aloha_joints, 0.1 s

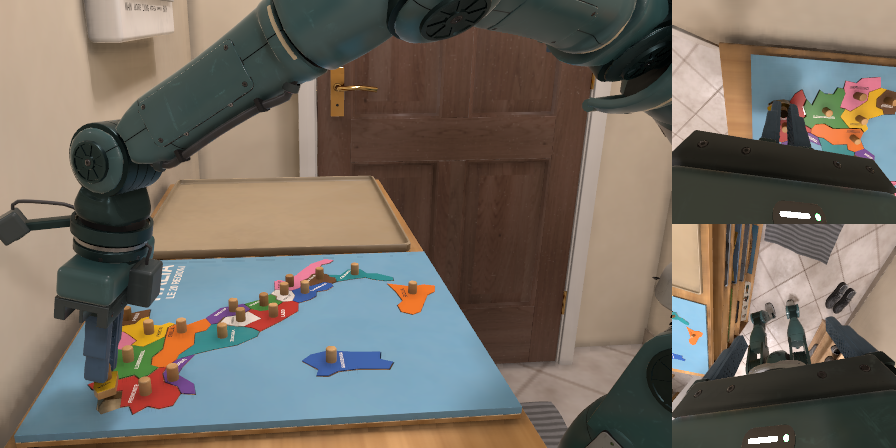R joints 96 34 -61 118 -69 115 -90, 332 -120 331, 0 0 -100, 0 -100 0, 110. L joints 45 104 -82 75 -73 48 -161, 242 728 58, 12 15 -98, 78 -63 0, 10. Torso joints 443. Base. Camera -314 849 375, 77 -55 -32, -59 -81 0
[0.793, 1.818, -1.435, 1.310, -1.268, 0.844, -2.809, 0.10, 1.672, 0.595, -1.066, 2.066, -1.202, 2.012, -1.566, 1.00, 0.443, 0.000, 0.000, 0.000]

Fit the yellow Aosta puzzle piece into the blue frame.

[0.789, 1.810, -1.444, 1.305, -1.266, 0.831, -2.809, 0.00, 1.672, 0.595, -1.066, 2.066, -1.202, 2.012, -1.566, 1.00, 0.443, 0.000, 0.000, 0.000]
